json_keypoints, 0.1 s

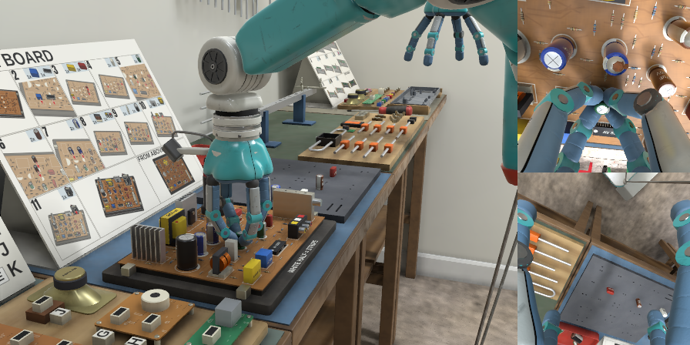R 286 49 210, 0 0 -100, 0 100 0, 126, tips 0 -73 123, 72 0 123, 0 72 123, -72 0 123. L 311 598 19, -3 1 -100, 94 -34 -3, 7, tips 0 8 123, 10 0 123, 0 -12 123, -10 0 123. Base. Camera -154 1114 296, 62 -74 -27, -77 -64 0
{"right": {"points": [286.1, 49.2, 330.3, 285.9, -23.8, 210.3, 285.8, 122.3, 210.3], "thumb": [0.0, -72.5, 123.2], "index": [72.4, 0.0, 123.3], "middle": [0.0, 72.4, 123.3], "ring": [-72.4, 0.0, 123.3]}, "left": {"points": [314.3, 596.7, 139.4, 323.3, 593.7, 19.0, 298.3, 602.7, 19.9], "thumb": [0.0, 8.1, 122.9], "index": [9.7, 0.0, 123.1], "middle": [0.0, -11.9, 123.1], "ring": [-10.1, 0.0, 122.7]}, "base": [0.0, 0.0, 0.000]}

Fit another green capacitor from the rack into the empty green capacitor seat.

{"right": {"points": [285.8, 49.1, 330.4, 285.7, -23.9, 210.4, 285.6, 122.2, 210.5]}, "left": {"points": [313.9, 596.5, 139.1, 323.7, 593.1, 18.7, 296.8, 602.8, 19.6], "thumb": [0.0, 10.0, 123.0], "index": [11.5, 0.0, 123.2], "middle": [0.0, -13.6, 123.1], "ring": [-11.9, 0.0, 122.7]}}
